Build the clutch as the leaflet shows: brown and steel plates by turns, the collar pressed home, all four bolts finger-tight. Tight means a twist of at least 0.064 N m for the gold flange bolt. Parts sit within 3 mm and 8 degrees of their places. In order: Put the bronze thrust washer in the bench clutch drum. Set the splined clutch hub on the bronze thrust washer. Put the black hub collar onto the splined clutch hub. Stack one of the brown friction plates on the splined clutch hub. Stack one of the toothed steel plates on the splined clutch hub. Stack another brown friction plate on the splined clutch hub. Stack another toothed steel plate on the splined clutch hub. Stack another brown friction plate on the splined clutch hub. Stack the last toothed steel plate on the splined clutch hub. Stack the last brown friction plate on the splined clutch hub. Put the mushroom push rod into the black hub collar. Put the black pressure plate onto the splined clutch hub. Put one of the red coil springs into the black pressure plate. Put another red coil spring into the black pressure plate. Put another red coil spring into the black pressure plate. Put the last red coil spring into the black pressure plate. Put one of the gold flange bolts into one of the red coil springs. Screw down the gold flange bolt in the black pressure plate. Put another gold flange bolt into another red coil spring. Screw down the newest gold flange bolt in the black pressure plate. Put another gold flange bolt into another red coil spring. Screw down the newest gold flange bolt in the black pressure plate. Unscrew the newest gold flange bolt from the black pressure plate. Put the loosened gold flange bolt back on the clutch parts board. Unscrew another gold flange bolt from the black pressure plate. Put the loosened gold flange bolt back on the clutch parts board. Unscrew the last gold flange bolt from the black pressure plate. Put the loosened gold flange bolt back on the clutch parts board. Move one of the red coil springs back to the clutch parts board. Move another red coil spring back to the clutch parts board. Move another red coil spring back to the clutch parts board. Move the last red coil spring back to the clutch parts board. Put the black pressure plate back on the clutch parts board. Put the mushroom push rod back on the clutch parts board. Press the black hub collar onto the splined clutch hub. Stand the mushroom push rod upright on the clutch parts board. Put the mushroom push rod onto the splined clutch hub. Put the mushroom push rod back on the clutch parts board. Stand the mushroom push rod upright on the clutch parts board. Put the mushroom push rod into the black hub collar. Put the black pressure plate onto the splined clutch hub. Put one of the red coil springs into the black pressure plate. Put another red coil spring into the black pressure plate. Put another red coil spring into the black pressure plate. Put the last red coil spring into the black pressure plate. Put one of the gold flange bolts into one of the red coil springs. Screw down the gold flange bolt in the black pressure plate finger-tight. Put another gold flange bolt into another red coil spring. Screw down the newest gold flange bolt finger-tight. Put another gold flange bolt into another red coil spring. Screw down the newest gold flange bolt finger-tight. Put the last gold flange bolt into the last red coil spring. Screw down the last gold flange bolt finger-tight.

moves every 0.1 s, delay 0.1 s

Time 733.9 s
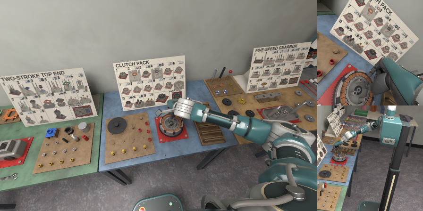C553 R520657351500600500482500598006t515532624i516562625m506544574r490540566l479539560e597596286 E489553

R499505498
R499505499
R499505499
R499506499
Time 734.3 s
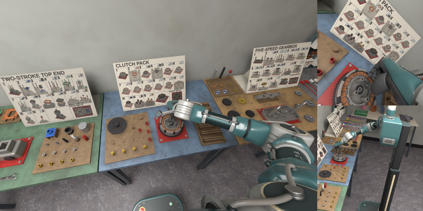C553 R520659351500600500482500598006t515532624i516562625m506544574r490540566l479539560e597597286 E489553

R499506499
R499505499
R499505499
R499505498
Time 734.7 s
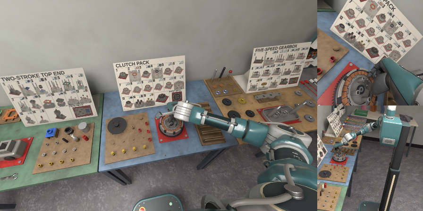C553 R520662351500600500482500598006t515532624i516562625m506544574r490540566l479539560e596598286 E489553

R500505498
R500504499
hold
hold
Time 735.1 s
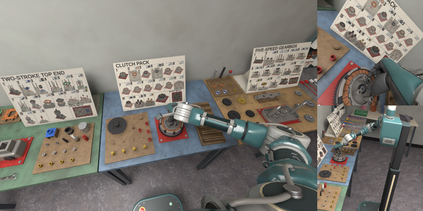C553 R520664351500600500482500598006t515532624i516561625m506544574r490540566l479539560e596599285 E489553

hold
Rt500505500i500496500
hold
Ri500495500
Rt500504500i501495500
Rt500504500i501495500
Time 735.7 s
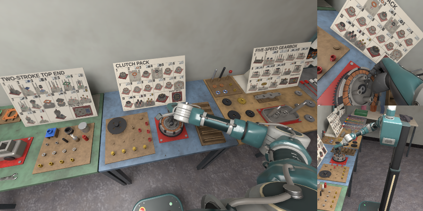C553 R520664351500600500482500598000t515536624i516557626m506544574r490540566l479539560e596599285 E489553

Rt500504500i501495500
Rt500502499i500497499
Rt501506498i501493497m500500497r500500498l500501498
Rr500500497l501500497
